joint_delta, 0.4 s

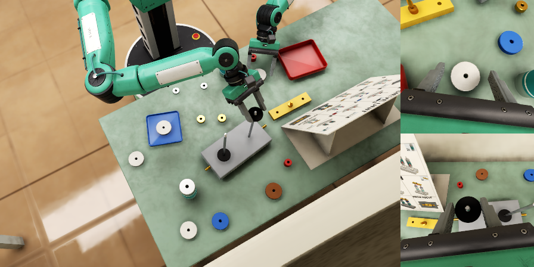R joints 87 20 -74 88 -129 81 -125, 750 -21 246, 66 12 -74, 18 -98 0, 47. L joints 70 60 -90 126 -134 46 -140, 543 167 35, 51 -43 -74, -64 -77 1, 80. Torso joints 505. Base. Camera 1042 -342 1155, -33 15 -93, 51 86 -5

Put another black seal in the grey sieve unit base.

R474506483507477476514490 B500500500
